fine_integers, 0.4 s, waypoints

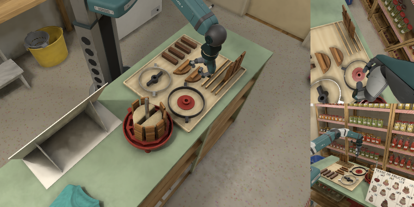R 602 -274 202, -66 1 -75, 75 5 -65, 19, tips 17 23 106, 17 71 107, 6 44 74. Base. Camera 720 -993 992, -22 52 -83, 92 39 0
60157,-27406,20248,-17546,-18403,6493,1948,1719,2290,10626,1710,7101,10747,644,4375,7399,0,0,0

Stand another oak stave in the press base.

63018,-24056,20251,-12052,-23596,7980,2241,1619,2090,10626,1609,7311,10749,644,4377,7411,9,0,1
